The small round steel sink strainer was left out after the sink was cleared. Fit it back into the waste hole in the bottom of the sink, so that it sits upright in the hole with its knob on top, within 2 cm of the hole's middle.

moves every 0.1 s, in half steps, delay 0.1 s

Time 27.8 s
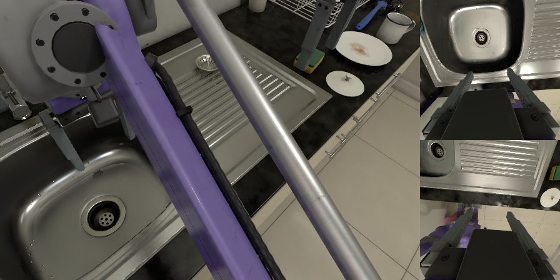C553 R549567346500600499572500569080e597544270 L463592312500600500573500569080e519556231

hold
R500502502 L500500498
R497504506 L499500496
R494508513502502500500 L497500492500502500500
R491512521504502503495 L496498487
R486518526504502503500 L493498481500502500500
R481526534503502505491 L487496474500504500500
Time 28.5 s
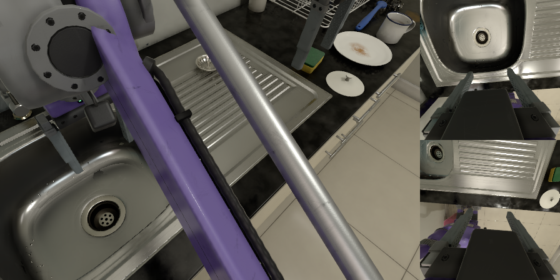C553 R548569350499600501573500568077e596544271 L463592310500600500573500568080e519554229

R476532543505504505500 L486498468500504500500
R473534551507504505495 L487498466500506500500
R470538556507504505500 L483498461500506500500
R467540562507504505495 L482494457500506500500
R467544566509506507500 L483492451500506500500
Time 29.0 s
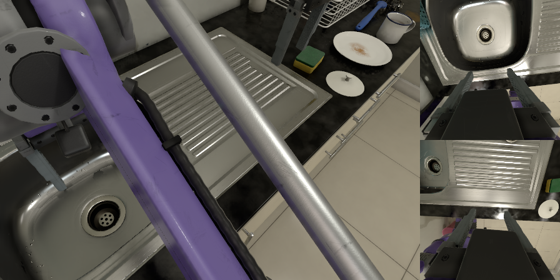C553 R542577361495600506575500566066e594546276 L459591302500600500576499565080e521551224

R467548566509506507494 L481492447500508500500
R466550568509506507500 L480494445500508500500
R461552573511506508494 L476494444498508500500
R459554577511506508500 L476496444498506500500
R459554577509506507495 L476496444500506500500
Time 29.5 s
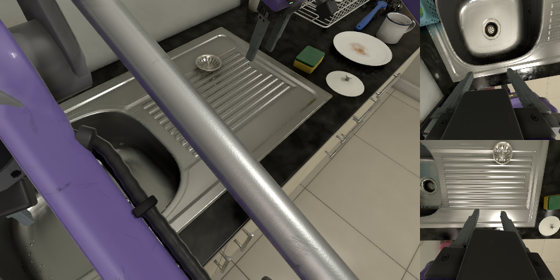C553 R532590379489598514579500562049e589550285 L454589287501600500581499559080e524548216

R461552575509506507500 L478498444500508502500
R464550572511506508495 L478498442500508502500
R464548568511506508500 L480496445500508500500
R467546564509506505496 L481492447498506500500
R467542560507504505500 L482492453498506500500
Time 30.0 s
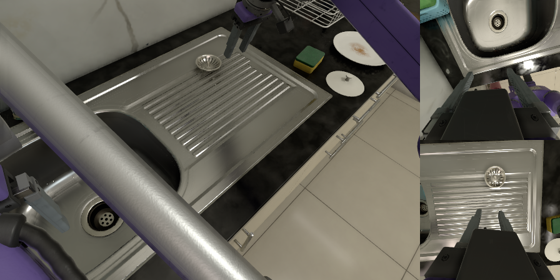C553 R522604399484596523582500557039e583558296 L448589272500600501584499554080e528545211

R470538554507504505500 L483494459500506500500
R475534549507504505500 L485496464500506500500
R478530543507504505496 L487496466
R481526538505504505500 L488498472498504500500
R485522532 L491500479
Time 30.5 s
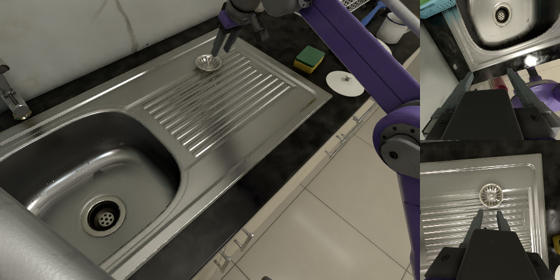C553 R514614413481593530584500554031e578567306 L444587261501600500587499549080e529545209

R491516523504502503500 L494500485500502500500
R494508513 L497498492
R497502506 L499498494
R497502504500500500503
R500502502
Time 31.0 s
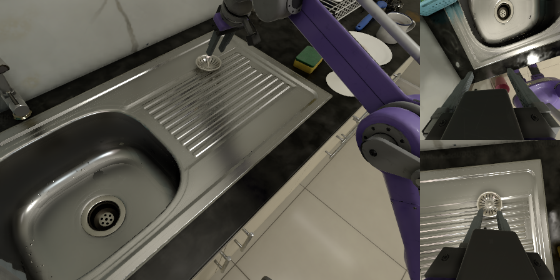C553 R512618419479592533585500553031e576572310 L442587257501600500588499548080e529545208

hold
R500498498500500500496
hold
R500500500
R500500500500500500507
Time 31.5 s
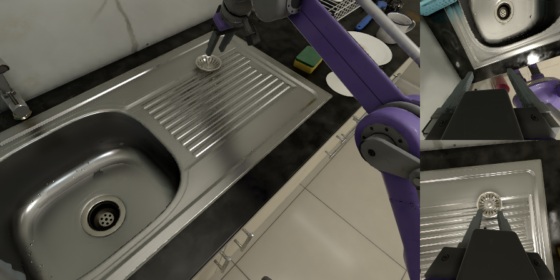C553 R511618419479592533585500552030e576572310 L442587257501600500588499548080e529545208

hold
R500500500
R500502502
R498504502
R497510504500500500503
R497518506500500500495
R497526508
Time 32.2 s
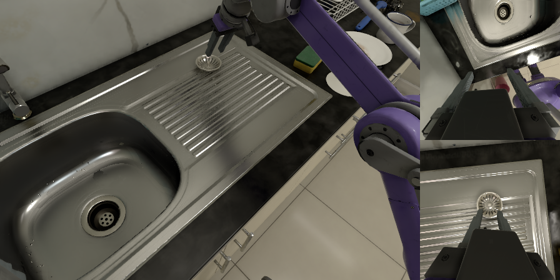C553 R511619419479592533585500553033e575573311 L442587257501600500588499548080e529545208

R494530511500500500490
R492532513
R492532513
R492530511
R493526509
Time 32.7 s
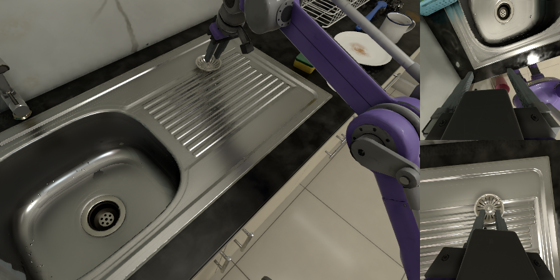C553 R510627422479592533585500553023e574576313 L442587258501600500588499548080e529545208

R493520507
R495514505500500500503
R498508502
hold
R500500500500500500495
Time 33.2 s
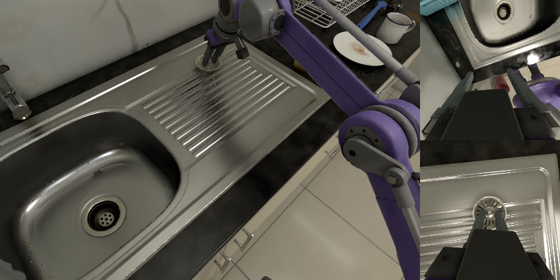C553 R508632424479592533585500553026e573579314 L442587258501600500588499548080e529545208

hold
hold
hold
R500500500500500500479
hold
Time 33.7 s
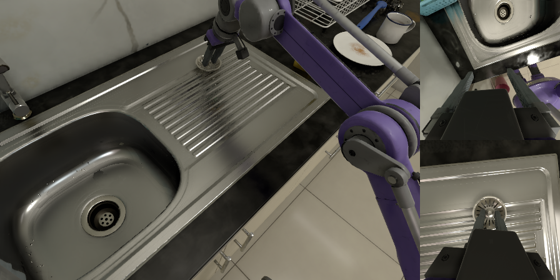C553 R508632424479592533585500553014e573579314 L442587257501600500588499548080e529545208

hold
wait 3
R500496500
R500488498
R501482496
R501476494
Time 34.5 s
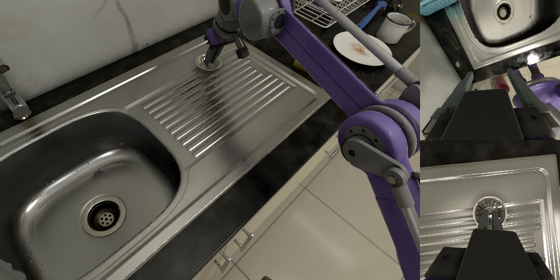C553 R508631424479592532585500553009e573579314 L442587258501600500588499548080e529545208

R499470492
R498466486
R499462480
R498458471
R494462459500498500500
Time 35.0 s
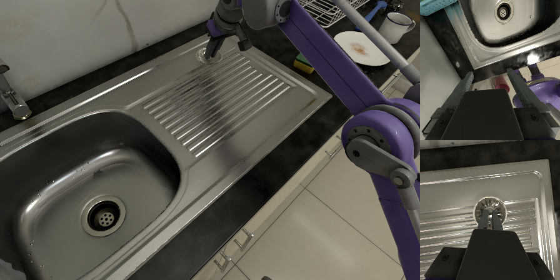C553 R508621420479592533585500552009e574575311 L442587257501600500588499548080e529545208

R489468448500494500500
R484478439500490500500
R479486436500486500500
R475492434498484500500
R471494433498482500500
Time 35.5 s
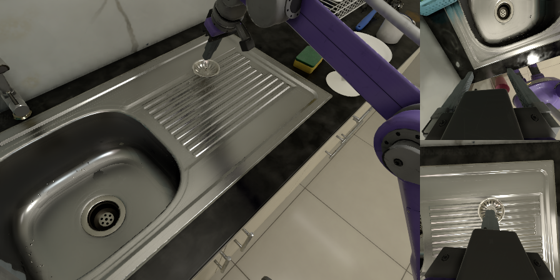C553 R504615405477592531580500560000e577562299 L442587257501600500588499548080e529545208

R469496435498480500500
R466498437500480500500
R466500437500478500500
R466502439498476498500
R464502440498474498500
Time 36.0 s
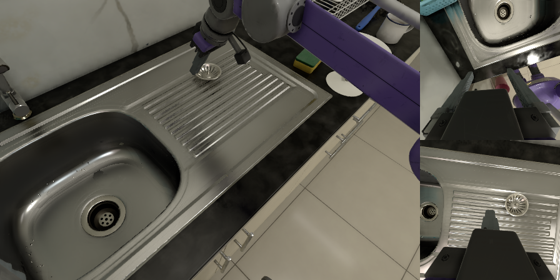C553 R496614389472592527569500572000e579557292 L442587257501600500588499548080e529545208

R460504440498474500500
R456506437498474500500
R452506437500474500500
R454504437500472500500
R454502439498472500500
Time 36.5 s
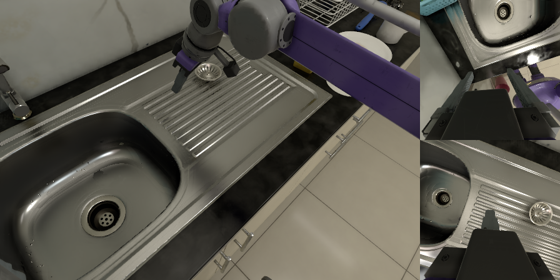C553 R484615370467593518548500588000e579554286 L442587257501600500588499548080e529545208

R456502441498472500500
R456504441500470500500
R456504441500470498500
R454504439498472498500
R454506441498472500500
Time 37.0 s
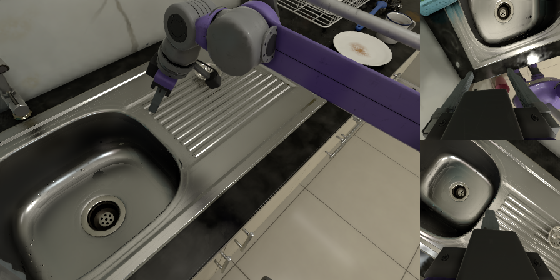C553 R473616356465593509525500597000e576555285 L442587257501600500588499548080e529545208

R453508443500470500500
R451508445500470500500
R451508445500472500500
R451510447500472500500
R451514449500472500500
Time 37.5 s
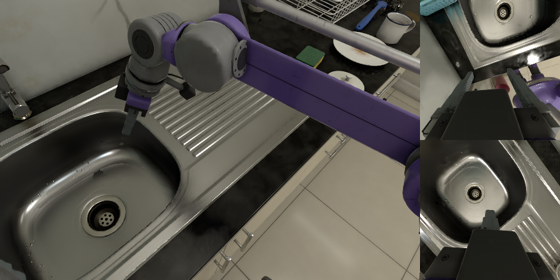C553 R459618339464593498496500600000e569559284 L442587257501600500588499548080e529545208

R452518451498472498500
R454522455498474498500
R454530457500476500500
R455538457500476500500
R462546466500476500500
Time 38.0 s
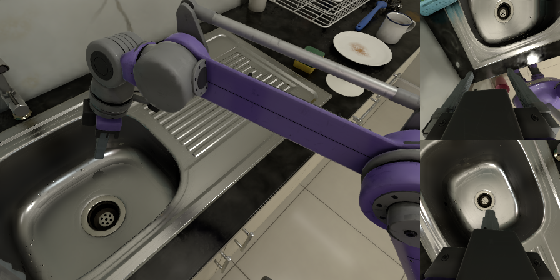C553 R448624327467594490474500596000e561565285 L442587258501600500588499548080e529545208

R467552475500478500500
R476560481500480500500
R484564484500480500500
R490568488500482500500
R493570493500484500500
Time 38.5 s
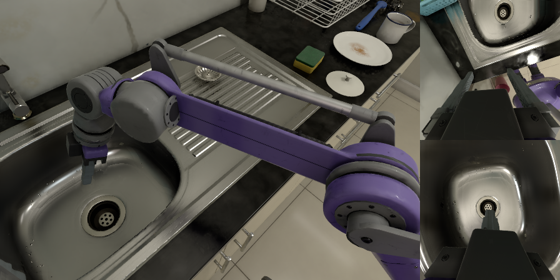C553 R440638320470594484454500589000e553572286 L442587257501600500588499548080e529545208

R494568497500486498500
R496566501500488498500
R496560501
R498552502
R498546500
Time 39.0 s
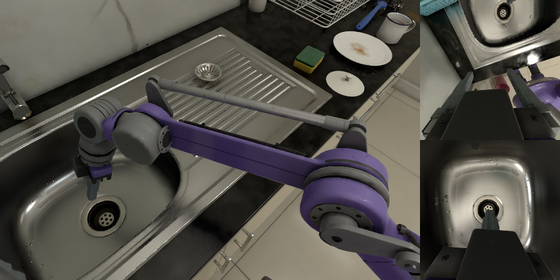C553 R438658319472594481444500583000e548579288 L442587258501600500588499548080e529545208

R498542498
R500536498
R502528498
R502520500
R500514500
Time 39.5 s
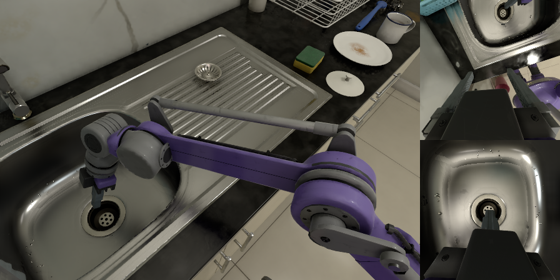C553 R438667319472594481445500583000e547581289 L442587257501600500588499548080e529545208

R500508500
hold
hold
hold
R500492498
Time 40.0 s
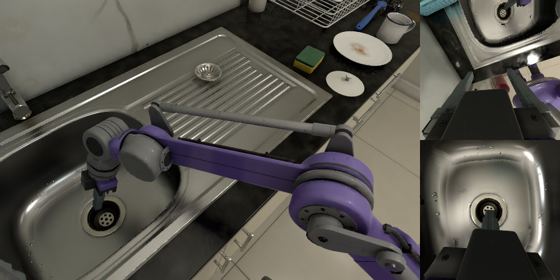C553 R439669319472594481445501583000e547582289 L442587257501600500588499548080e529545208

R500484498
R500474498
R502466498
R502460500
R500452502
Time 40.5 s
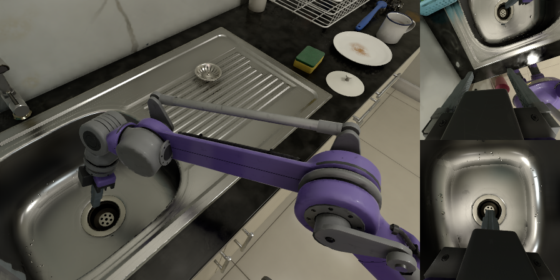C553 R439663319472594481445501583000e548580288 L442587257501600500588499548080e529545208

R500442502500502500500
R502434500500506500500
R506428501500512500500
R510422503500516500514
R511420508500520500506
